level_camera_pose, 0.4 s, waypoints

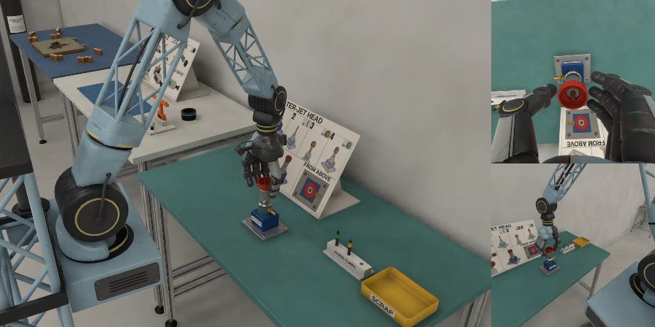R 60 772 1273, 0 100 0, -46 0 89, 59, tips 0 -42 176, 30 40 178, 0 40 178, -30 40 178. Camera 1734, 0 48 88, 100 0 0
R515693568500600500454500589059t500500500i500500500m500500500r500500500

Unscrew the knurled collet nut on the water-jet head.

R515693568500600500454500589044t500508500i500492500m500492500r500492500
